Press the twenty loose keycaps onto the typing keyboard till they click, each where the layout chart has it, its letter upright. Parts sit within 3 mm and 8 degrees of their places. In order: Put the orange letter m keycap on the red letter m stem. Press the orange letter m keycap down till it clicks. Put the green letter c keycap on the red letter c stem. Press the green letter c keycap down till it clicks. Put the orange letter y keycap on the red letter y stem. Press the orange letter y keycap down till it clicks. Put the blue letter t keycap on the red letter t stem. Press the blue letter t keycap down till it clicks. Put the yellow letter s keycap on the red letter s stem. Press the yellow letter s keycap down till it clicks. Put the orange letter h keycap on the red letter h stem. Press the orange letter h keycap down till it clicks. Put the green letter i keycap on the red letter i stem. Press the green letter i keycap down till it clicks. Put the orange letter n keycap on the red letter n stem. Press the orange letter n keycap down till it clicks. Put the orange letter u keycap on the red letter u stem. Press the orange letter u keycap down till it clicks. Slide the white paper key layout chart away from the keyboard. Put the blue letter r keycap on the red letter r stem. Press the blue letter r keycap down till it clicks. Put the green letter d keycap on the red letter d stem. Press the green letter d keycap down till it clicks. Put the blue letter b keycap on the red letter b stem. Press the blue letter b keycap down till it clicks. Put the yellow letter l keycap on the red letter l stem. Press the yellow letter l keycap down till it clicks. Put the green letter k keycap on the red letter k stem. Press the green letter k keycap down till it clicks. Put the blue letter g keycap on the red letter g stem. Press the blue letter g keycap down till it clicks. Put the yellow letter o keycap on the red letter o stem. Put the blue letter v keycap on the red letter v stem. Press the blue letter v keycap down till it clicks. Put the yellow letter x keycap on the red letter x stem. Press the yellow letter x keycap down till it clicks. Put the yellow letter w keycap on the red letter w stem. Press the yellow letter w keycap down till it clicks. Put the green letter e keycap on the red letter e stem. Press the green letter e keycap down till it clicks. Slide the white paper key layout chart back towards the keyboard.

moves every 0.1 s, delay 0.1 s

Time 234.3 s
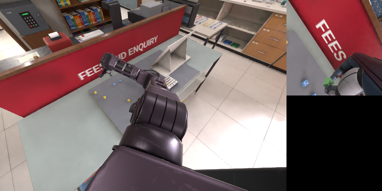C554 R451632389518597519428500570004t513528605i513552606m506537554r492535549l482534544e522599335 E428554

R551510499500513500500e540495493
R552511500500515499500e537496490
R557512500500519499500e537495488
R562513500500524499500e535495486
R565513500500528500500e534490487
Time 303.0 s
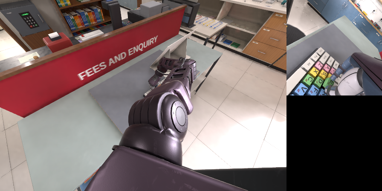C554 R523658374500600500426500433004t513528605i513552606m506537554r492535549l482535543e546580336 E428554

R499500499
hold
hold
R500499499
R500499500500501500500
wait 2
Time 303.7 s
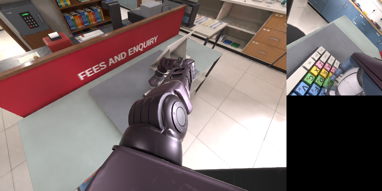C554 R523658374500600500426500433004t513528605i513552606m506537554r492535549l482535543e545580336 E428554

hold
Rt501504499i501496499
R499498498t500501500i500500501
Rt500498500i500502500e499496502
R500497499t500496500i500504500
R502494500502500498500t500493500i500506499m500500502r500500502l500500501
R504493501504500495500r500499504l500498502
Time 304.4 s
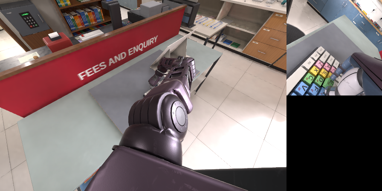C554 R523657374500600501426500433008t513525605i513555606m506537554r492535549l482535544e546578336 E428554

R505493503506500493500t500497500i500502500m500499506r500500503l501498503
R506493504507500493500m500500505r500500503l500499502
R504495502504500495500i500499500m499500505r500500503
R501498500m499500502r500500502l500500501
Rm500500502r500500502l500500501
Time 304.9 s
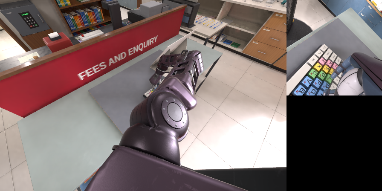C554 R527655377510599509426514434014t513521605i513558606m505536561r492534554l482533547e549572337 E428554

Rl500500501
R499500499l500500501
R499506499501500500500l500500501
R499511498l500500501
R499508498r500499500l500500501
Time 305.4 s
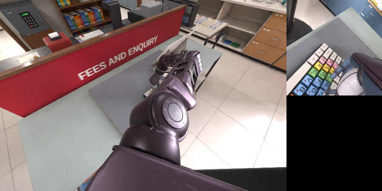C554 R526657377510599510426514434014t513521605i513558606m506536562r492534555l482533548e548574337 E428554

Rl500500501
hold
R500502500i499502500
Rl501500501
hold
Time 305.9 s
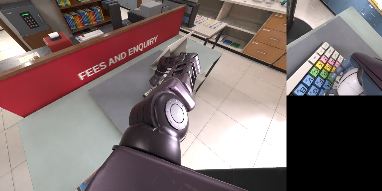C554 R526658377510599509426514434013t513521605i513557605m506536562r492533555l482533549e548575337 E428554

R500501500t500494500i499509501
R500498500t500493500i499512501
R499495499i499513501
R500487499500502500500i499511500e507496498
R502479501500505501500i500503500e512497494
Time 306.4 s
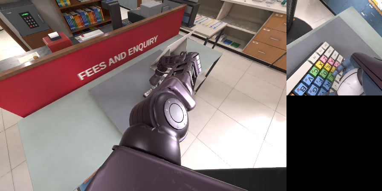C554 R526655377510599509426514435026t512514605i512569606m506537562r492533555l482533550e549573336 E428554

R509476507500513504500t500499500i501497500e513498492
R516475513500521508500i501495500e514503490
R519478516500526510500e513507488
R520481517501528510500
R519481517502528510500
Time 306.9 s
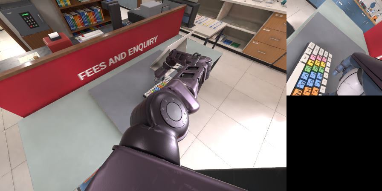C554 R534643384499600508405502468025t512513605i513566606m506537562r492533555l482533550e557574330 E428554

R518483515503525509500e512507487
R513487511503519506500e510507488
R507492506502512503500
R502496503501506502500
hold
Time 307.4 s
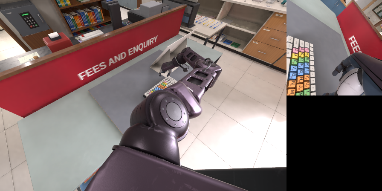C554 R541637390492599513400492497025t512513605i513566606m506537562r492533555l482533550e562576325 E428554

hold
hold
R499499498
B498497500
B495493501
B492488501
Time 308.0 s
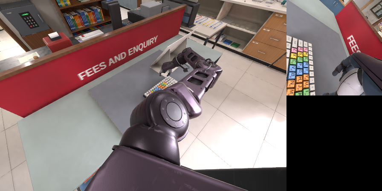C554 R541637390492599513400492498025t512513605i513566606m506537562r492533555l482533550e563576326 E428554

B489483502
B486478502
B483473503
B480469503
B477464503
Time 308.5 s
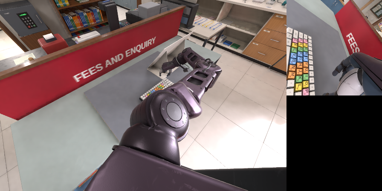C554 R541637390492599513400492497025t512513605i513566606m506537562r492533555l482533550e564576327 E428554

B475460503
B472457504
B470453505
B468450505
B466447505
